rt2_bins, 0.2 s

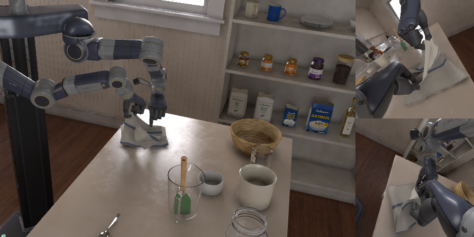R 262 370 93, 3 -8 -100, -38 92 -9, 0, tips 18 38 106, 19 51 108, 6 45 62, -10 43 56, -22 42 51. L 241 475 35, 25 -24 -94, -89 33 -32, 0, tips 15 -41 126, 16 -53 126, 6 -44 64, -10 -41 57, -22 -41 52. Camera 1602 -218 904, -75 46 -48, 48 87 7

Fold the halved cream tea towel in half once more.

0 131 124 129 131 129 128 254 128 128 128 128 128 128 128 128 128 128 128 128 128 128 128 133 127 143 133 129 128 255 128 128 128 128 128 128 128 127 128 128 128 128 128 128 128
